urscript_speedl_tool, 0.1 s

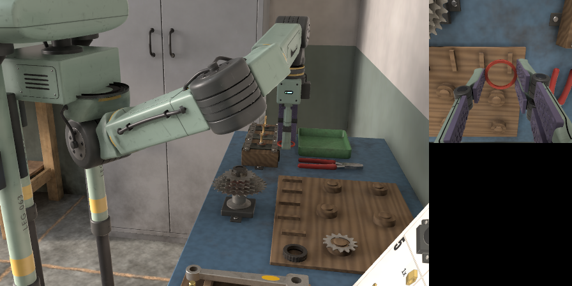R 171 337 978, 1 100 0, 17 0 98, 40. Base. Camera 459, 0 34 94, 100 0 0

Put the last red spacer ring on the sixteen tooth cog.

speedl(in_tool([0.092, -0.124, -0.037, 0.00, 0.00, 0.00]), a=5)
rq_move(181)
set_base([0.000, 0.000, 0.00])
